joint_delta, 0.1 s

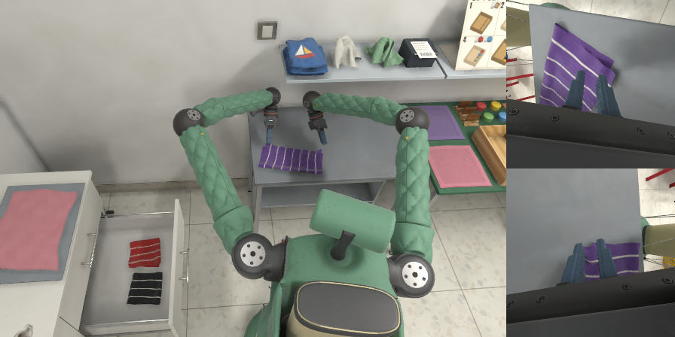R joints 111 6 -130 74 -51 99 122, 813 -18 790, -43 -40 -81, -82 -20 54, 19. L joints 108 36 -122 84 130 -94 -44, 789 245 783, -54 -4 -84, 83 12 -54, 18. Torso joints 457. Base. Camera -420 222 2120, 61 5 -79, 12 -99 3

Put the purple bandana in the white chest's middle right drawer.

R518527512559478457488504 L504495510522466510465504 B500500500
